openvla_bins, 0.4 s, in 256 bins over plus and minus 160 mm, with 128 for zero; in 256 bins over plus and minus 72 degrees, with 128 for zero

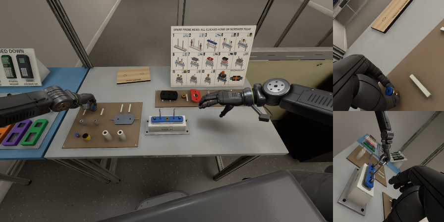R 177 -1 524, -42 48 77, -89 -38 -24, 81, tips 13 -10 103, 18 89 104, 3 90 105, -11 90 102, -24 88 86. L -357 -14 657, 0 59 80, -7 80 -59, 2, tips 12 -29 104, 13 -51 105, 5 -37 54, -8 -34 49, -17 -32 45. Base. Head -13 53. Camera 535, 0 -60 -80

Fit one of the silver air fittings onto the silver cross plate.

128 128 128 128 128 128 255 128 128 128 128 128 128 128 128 128 128 128 128 128 128 128 130 120 115 128 128 128 0 128 128 128 128 128 128 128 128 128 128 128 128 128 128 128 128 128 128 128 128
